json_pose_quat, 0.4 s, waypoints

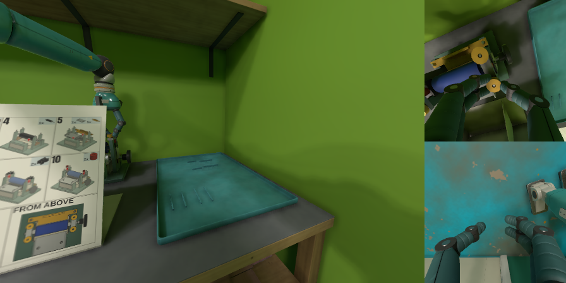R -83 -336 347, 0 0 -100, 34 94 0, 33, tips 0 -26 146, 12 24 147, -12 24 147. L 265 718 972, 0 1 -100, 70 -72 0, 13, tips 0 15 144, 12 -14 146, -12 -15 146. Base. Head 46 11. Camera 170 67 1045, 68 70 -19, 72 -70 0
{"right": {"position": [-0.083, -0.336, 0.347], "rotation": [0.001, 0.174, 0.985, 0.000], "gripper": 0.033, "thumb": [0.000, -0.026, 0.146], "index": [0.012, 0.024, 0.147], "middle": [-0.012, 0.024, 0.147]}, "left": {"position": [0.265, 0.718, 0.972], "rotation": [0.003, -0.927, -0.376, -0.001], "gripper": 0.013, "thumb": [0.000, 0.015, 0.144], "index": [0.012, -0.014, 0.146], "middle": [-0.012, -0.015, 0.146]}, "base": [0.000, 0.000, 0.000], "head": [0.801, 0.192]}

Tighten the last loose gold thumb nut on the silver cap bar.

{"left": {"position": [0.266, 0.717, 0.974], "rotation": [0.002, -0.960, -0.280, -0.002], "gripper": 0.000, "thumb": [0.000, -0.011, 0.130], "index": [0.012, 0.008, 0.135], "middle": [-0.012, 0.007, 0.136]}, "head": [0.801, 0.191]}
